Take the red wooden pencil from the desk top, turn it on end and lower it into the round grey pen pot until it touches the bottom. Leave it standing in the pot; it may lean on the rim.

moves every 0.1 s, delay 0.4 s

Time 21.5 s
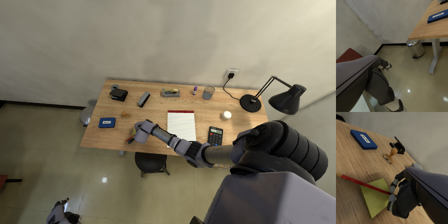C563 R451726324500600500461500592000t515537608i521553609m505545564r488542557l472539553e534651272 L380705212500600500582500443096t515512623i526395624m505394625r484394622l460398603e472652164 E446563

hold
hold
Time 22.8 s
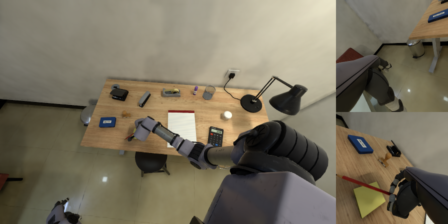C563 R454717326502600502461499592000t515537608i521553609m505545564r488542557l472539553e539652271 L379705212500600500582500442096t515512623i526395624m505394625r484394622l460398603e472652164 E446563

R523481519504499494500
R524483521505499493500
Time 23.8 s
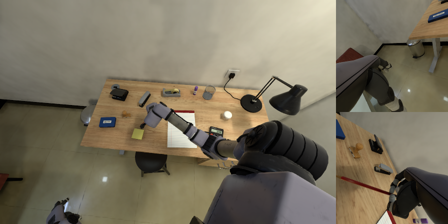C563 R480696347523595519457492590000t515537608i521553609m505545564r488542557l472539553e556653282 L379705212500600500582500442096t515512623i526395624m505394625r484394622l460398603e472652164 E446563

R538489527507499491500
R541488528507499491500
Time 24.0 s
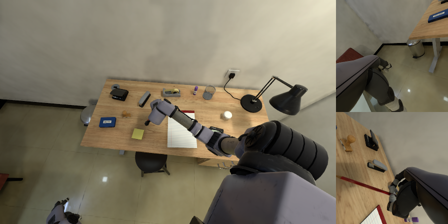C563 R488692352528593524456490589000t515537608i521553609m505545564r488542557l472539553e562651286 L379705212500600500582500442096t515512623i526395624m505394625r484394622l460398603e472652164 E446563

R541488527507499491500
R540489525507499490500
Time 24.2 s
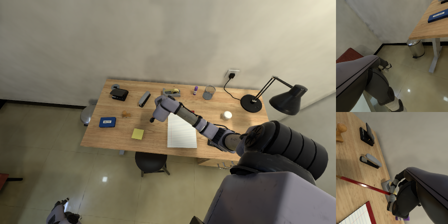C563 R496688358533590529454489588000t515537608i521553609m505545564r488542557l472539553e568650291 L379705212500600500582500442096t515512623i526395624m505394625r484394622l460398603e472652164 E446563

R538490524507499490500
R539491524508499490500
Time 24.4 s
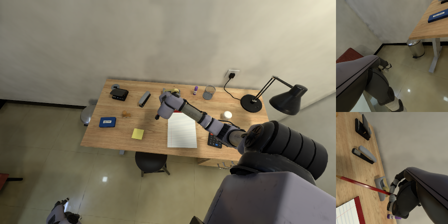C563 R504686364539586534453487587000t515537608i521553609m505545564r488542557l472539553e574647295 L379705212500600500582500442096t515512623i526395624m505394625r484394622l460398603e472652164 E446563

R540491525508499491500
R541490525507499491500
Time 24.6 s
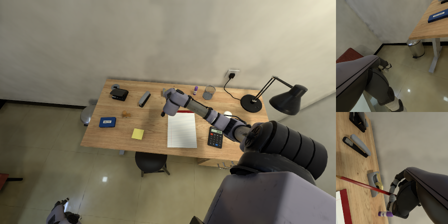C563 R513683370544581538451486586000t515537608i521553609m505545564r488542557l472539553e581643300 L379705212500600500582500442096t515512623i526395624m505394625r484394622l460398603e472652164 E446563

R540490524507499491500
R540490524507499491500
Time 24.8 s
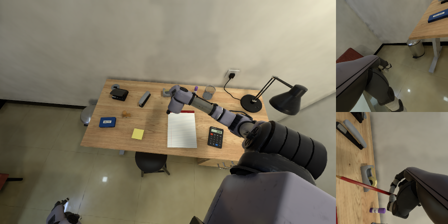C563 R522681376549576543449485585000t515537608i521553609m505545564r488542557l472539553e587638304 L379705212500600500582500442096t515512623i526395624m505394625r484394622l460398603e472652164 E446563

R540492523507499491500
R540493522506499492500
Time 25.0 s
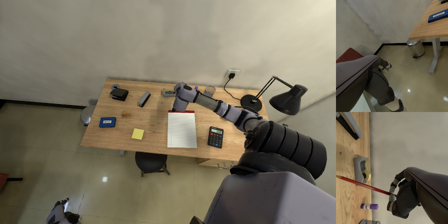C563 R530679381554570548447483583000t515537608i521553609m505545564r488542557l472539553e593633308 L379705212500600500582500442096t515512623i526395624m505394625r484394622l460398603e472652164 E446563

R540493520506499492500
R538492518506499492500
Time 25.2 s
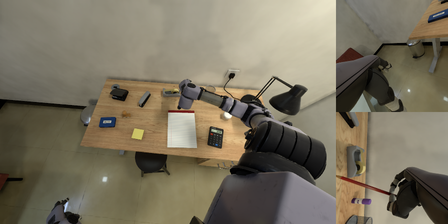C563 R539676387558563552446483582000t515537608i521553609m505545564r488542557l472539553e598627311 L379705212500600500582500442096t515512623i526395624m505394625r484394622l460398603e472652164 E446563

R535494517506499492500
R533496517506499492500
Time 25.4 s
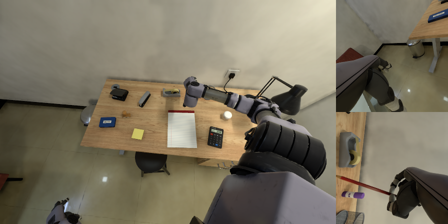C563 R547674392561557555444482581000t515537608i521553609m505545564r488542557l472539553e603621314 L379705212500600500582500442096t515512623i526395624m505394625r484394622l460398603e472652164 E446563

R531497516506500493500
R530497514505500494500
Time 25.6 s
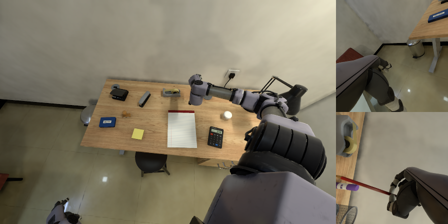C563 R556672396564551558442482579000t515537608i521553609m505545564r488542557l472539553e607615317 L379705212500600500582500442096t515512623i526395624m505394625r484394622l460398603e472652164 E446563

R529496513505499494500
R527495512505499494500
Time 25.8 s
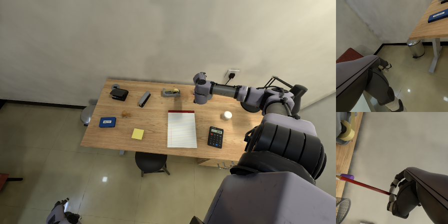C563 R562671399565546560441482578000t515537608i521553609m505545564r488542557l472539553e609610318 L379705212500600500582500442096t515512623i526395624m505394625r484394622l460398603e472652164 E446563

R525497511504499494500
R522498510503499495500
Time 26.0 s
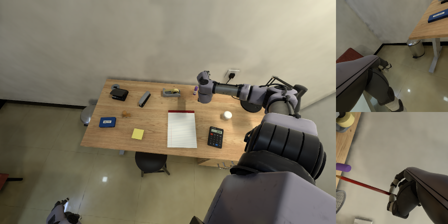C563 R570670404568538563439481577000t515537608i521553609m505545564r488542557l472539553e611608319 L379705212500600500582500442096t515512623i526395624m505394625r484394622l460398603e472652164 E446563

R520498509503500496500
R519498509503500497500
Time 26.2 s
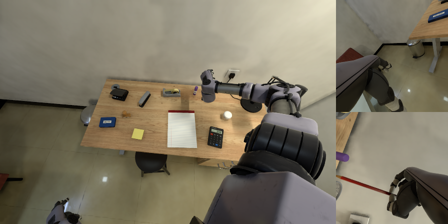C563 R577669407569533565438481576000t515537608i521553609m505545564r488542557l472539553e612605320 L379705212500600500582500442096t515512623i526395624m505394625r484394622l460398603e472652164 E446563

R515498506502500497500
R512498504502500497500
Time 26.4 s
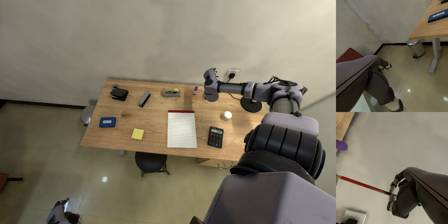C563 R582668409570528566436481575000t515537608i521553609m505545564r488542557l472539553e613603320 L379705212500600500582500442096t515512623i526395624m505394625r484394622l460398603e472652164 E446563

R508499503
R505501502
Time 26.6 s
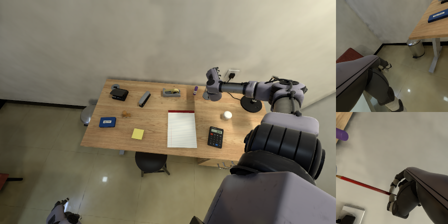C563 R587667412570524567436482574000t515537608i521553609m505545564r488542557l472539553e613602320 L379705212500600500582500442096t515512623i526395624m505394625r484394622l460398603e472652164 E446563

R502500502
hold
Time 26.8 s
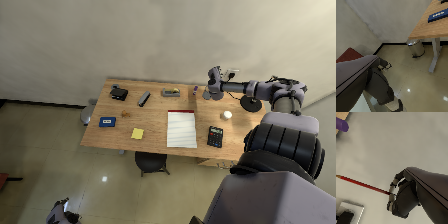C563 R590667413571522567435482574000t515537608i521553609m505545564r488542557l472539553e613601320 L379705212500600500582500442096t515512623i526395624m505394625r484394622l460398603e472652164 E446563

hold
hold
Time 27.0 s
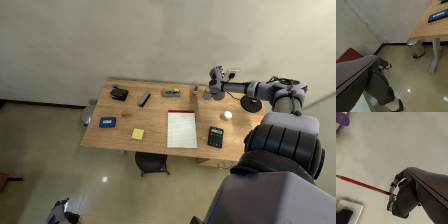C563 R592666414571520568435482574000t515537608i521553609m505545564r488542557l472539553e614601320 L379705212500600500582500442096t515512623i526395624m505394625r484394622l460398603e472652164 E446563

R499501499
R499502498
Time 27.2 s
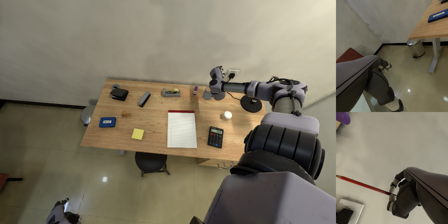C563 R592667414571520567435482574000t515537608i521553609m505545564r488542557l472539553e614601320 L379705212500600500582500442096t515512623i526395624m505394625r484394622l460398603e472652164 E446563

R498505497500499500500
R497507497
R496508496
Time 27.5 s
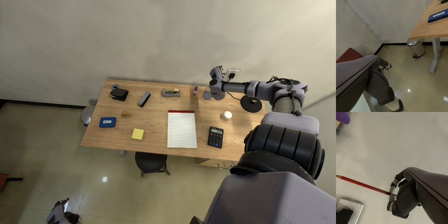C563 R592666414571520567435482574000t515537608i521553609m505545564r488542557l472539553e614601320 L379705212500600500582500442096t515512623i526395624m505394625r484394622l460398603e472652164 E446563

R495509495500500501500
R495511495499500501500
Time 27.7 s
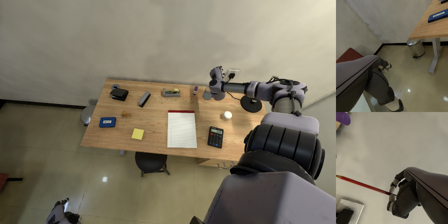C563 R592667414571520568435482574000t515537608i521553609m505545564r488542557l472539553e614602320 L379705212500600500582500442096t515512623i526395624m505394625r484394622l460398603e472652164 E446563

R496512496t501503499i500495497
R498513497
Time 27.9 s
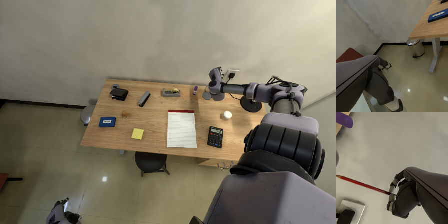C563 R591669413571520568434482573000t515537608i521553609m505545564r488542557l472539553e614604319 L379705212500600500582500442096t515512623i526395624m505394625r484394622l460398603e472652164 E446563

R499513497499500501500
R498514497
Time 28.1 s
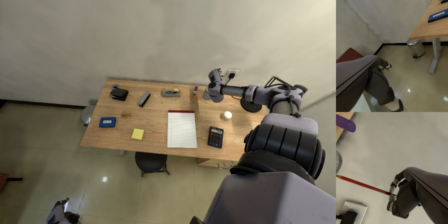C563 R590671412570521568435482573000t515537608i521553609m505545564r488542557l472539553e613606317 L379705212500600500582500442096t515512623i526395624m505394625r484394622l460398603e472652164 E446563

R499516499499500501500
R500517500
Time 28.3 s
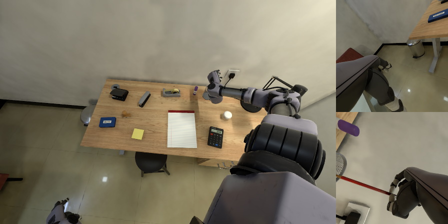C563 R590673411570521568435482574000t515537608i521553609m505545564r488542557l472539553e613609316 L379705212500600500582500442096t515512623i526395624m505394625r484394622l460398603e472652164 E446563

R501515500499500501500
R500514501
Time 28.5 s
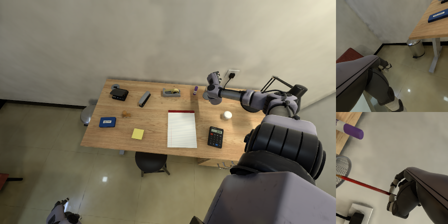C563 R589676411570522568435482574000t515537608i521553609m505545564r488542557l472539553e612612314 L379705212500600500582500442096t515512623i526395624m505394625r484394622l460398603e472652164 E446563

R500514501
R501514501499500501500
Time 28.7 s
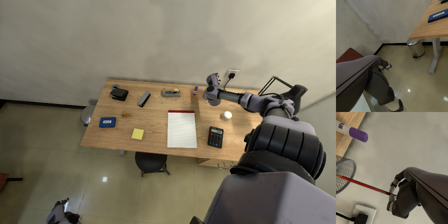C563 R589680410570523567435482574000t515537608i521553609m505545564r488542557l472539553e611616312 L379705212500600500582500442096t515512623i526395624m505394625r484394622l460398603e472652164 E446563

R502513500
R501511500500499501500
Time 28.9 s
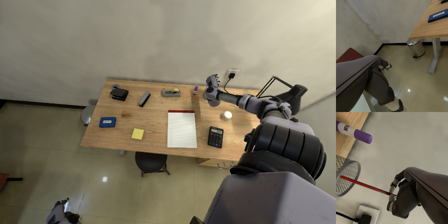C563 R589683411570524567435482574000t515537608i521553609m505545564r488542557l472539553e609618311 L379705212500600500582500442096t515512623i526395624m505394625r484394622l460398603e472652164 E446563

R500511500500499501500
R500509500499500501500
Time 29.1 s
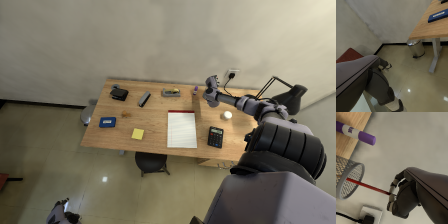C563 R589686411570524567435482574000t515537608i521553609m505545564r488542557l472539553e608621310 L379705212500600500582500442096t515512623i526395624m505394625r484394622l460398603e472652164 E446563

R500507500
R501505500
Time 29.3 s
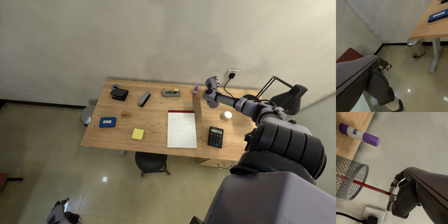C563 R590688411570525567435483574000t515537608i521553609m505545564r488542557l472539553e606623309 L379705212500600500582500442096t515512623i526395624m505394625r484394622l460398603e472652164 E446563

R501503500
R500501501
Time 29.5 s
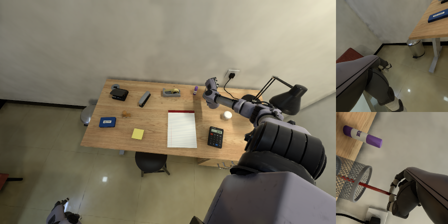C563 R590691411569526567435482574000t515537608i521553609m505545564r488542557l472539553e605625308 L379705212500600500582500442096t515512623i526395624m505394625r484394622l460398603e472652164 E446563

hold
hold
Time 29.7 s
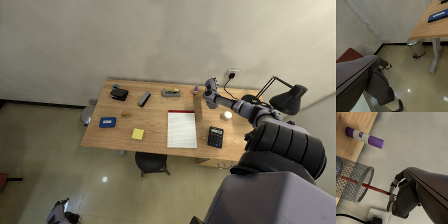C563 R590692411570526567435482574000t515537608i521553609m505545564r488542557l472539553e604626308 L379705212500600500582500442096t515512623i526395624m505394625r484394622l460398603e472652164 E446563

hold
R500501500
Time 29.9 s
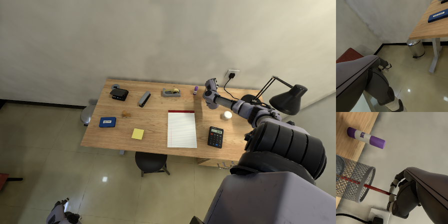C563 R590693411570526567435482574000t515537608i521553609m505545564r488542557l472539553e603627308 L379705212500600500582500442096t515512623i526395624m505394625r484394622l460398603e472652164 E446563

R500502500
R500503500
R500503500
R500503500
